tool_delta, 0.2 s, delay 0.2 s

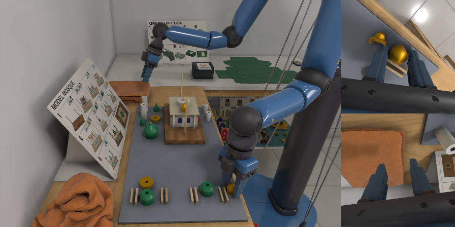R -112 446 1096, -33 94 -7, 21 0 -98, 40. L 190 540 511, 0 100 0, 53 0 -85, 36. Base. Camera 574, 1 51 86, 100 -2 0

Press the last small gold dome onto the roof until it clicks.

R500500500 L500500500500500500464 B500500500
